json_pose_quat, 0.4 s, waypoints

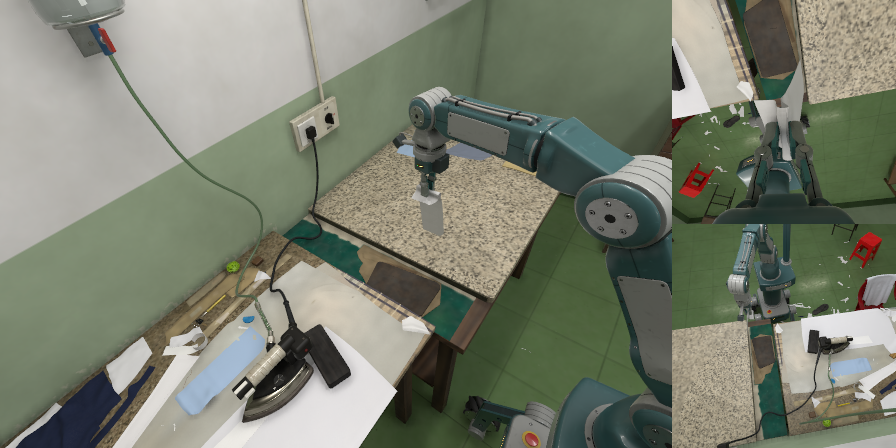R 536 -218 1131, 0 0 -100, -27 -96 0, 9. Base. Camera 293 389 1636, 50 -55 -67, -81 -56 -15
{"arm": {"position": [0.536, -0.218, 1.131], "rotation": [0.002, 0.991, -0.134, -0.002], "gripper": 0.009}, "base": [0.000, 0.000, 0.000]}

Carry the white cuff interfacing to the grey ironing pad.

{"arm": {"position": [0.585, -0.094, 1.141], "rotation": [-0.001, 0.987, -0.158, -0.002], "gripper": 0.004}}
